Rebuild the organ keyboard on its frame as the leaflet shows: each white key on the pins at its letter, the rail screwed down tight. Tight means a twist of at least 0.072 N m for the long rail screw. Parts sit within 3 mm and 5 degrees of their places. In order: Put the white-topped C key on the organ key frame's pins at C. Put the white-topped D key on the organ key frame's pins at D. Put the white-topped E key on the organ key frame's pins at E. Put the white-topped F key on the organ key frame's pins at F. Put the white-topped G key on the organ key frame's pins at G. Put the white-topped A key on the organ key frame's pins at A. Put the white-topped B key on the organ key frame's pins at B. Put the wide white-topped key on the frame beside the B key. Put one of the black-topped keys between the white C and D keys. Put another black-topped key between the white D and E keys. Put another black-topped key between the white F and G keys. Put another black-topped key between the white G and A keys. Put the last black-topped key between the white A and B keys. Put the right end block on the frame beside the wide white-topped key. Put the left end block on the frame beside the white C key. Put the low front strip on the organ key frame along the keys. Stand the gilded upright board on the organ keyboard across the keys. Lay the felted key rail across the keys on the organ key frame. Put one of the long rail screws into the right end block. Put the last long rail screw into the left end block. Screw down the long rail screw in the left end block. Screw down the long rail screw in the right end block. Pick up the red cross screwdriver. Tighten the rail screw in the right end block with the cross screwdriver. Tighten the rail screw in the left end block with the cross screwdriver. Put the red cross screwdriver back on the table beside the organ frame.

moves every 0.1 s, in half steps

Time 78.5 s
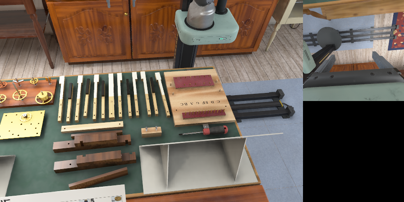C550 R470664541500600500401500489110e550565553

R500500500500500500460
R503502492500500500460
R506508480500500500460
R513516460500500500460
R523524438500500500466
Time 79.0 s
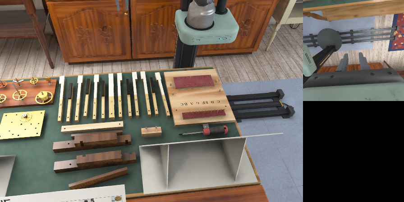C550 R472666534500600500401500489025e550565552

R528530420
R529534411
R532538408
R533538406
R533536406
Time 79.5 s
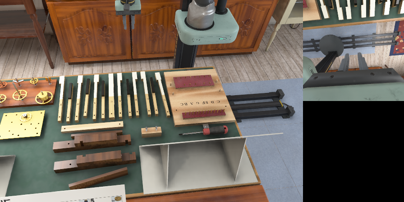C550 R481676509500600500401500489025e548566544

R533536406
R533534406
R532536408
R532536408
R533536406
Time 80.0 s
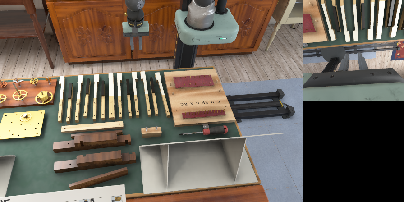C550 R490686483500600500401500489025e545571531

R533536406
R531536405500498500500
R531542409
R530548414
R524560429
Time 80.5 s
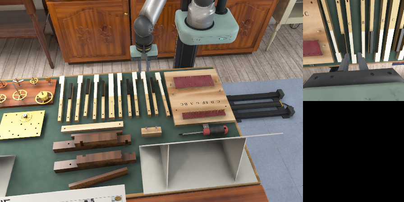C550 R499698458500600501401500488025e542580514

R517572454
R509566477
R503546492
R500524500
R499508502
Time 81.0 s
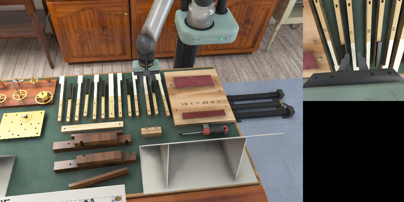C550 R501711454500600500401500488025e539588505

hold
hold
R500508500
R500518500
R499528497
R499534497
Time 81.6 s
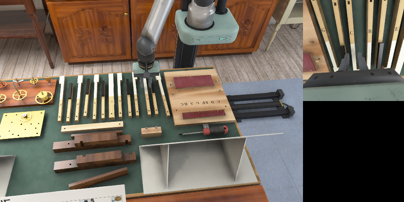C550 R501715454500600500401500488025e538590503

R500532500
R500522500
hold
hold
R500500500500502500476
